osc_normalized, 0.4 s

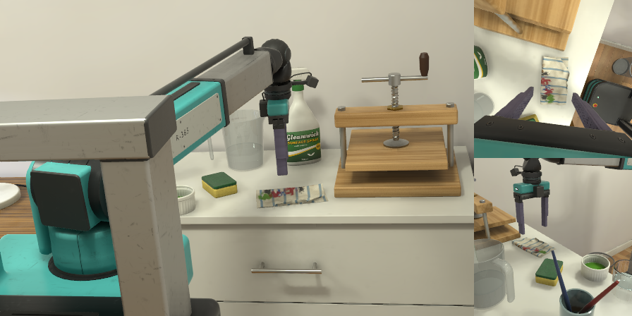R 759 -199 916, 1 0 -100, -99 -11 -1, 100. Camera -1041 -493 1565, 92 21 -33, 19 -98 -9

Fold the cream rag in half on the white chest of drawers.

[-0.047, -0.204, -0.088, 0.017, -0.030, 0.532, 0.33]
